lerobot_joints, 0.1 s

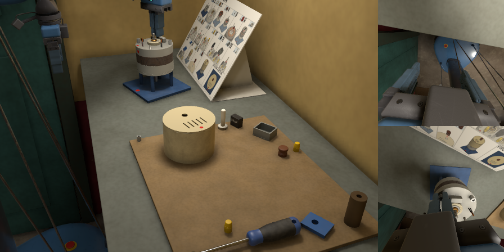R joints -50 52 35 0 -88 15, 484 261 1029, 0 0 -100, 57 -82 0, 9. L joints -3 -47 140 0 -94 3, 161 211 977, 0 0 -100, 0 -100 0, 94. Torso joints 830. Base. Camera 246 -959 1406, 23 83 -51, 96 -27 -1
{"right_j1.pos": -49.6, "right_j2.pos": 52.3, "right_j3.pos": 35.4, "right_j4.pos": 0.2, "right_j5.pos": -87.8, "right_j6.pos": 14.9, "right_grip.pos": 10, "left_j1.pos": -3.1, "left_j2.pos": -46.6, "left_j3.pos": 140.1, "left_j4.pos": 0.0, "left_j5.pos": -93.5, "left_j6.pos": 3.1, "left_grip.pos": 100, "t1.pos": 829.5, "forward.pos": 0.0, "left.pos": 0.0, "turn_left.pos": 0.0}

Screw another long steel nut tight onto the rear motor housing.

{"right_j1.pos": -49.6, "right_j2.pos": 52.7, "right_j3.pos": 34.7, "right_j4.pos": 0.2, "right_j5.pos": -87.3, "right_j6.pos": 41.7, "right_grip.pos": 0, "left_j1.pos": -2.7, "left_j2.pos": -46.6, "left_j3.pos": 140.1, "left_j4.pos": 0.0, "left_j5.pos": -93.5, "left_j6.pos": 2.7, "left_grip.pos": 100, "t1.pos": 829.5, "forward.pos": -0.1, "left.pos": 0.2, "turn_left.pos": 0.0}
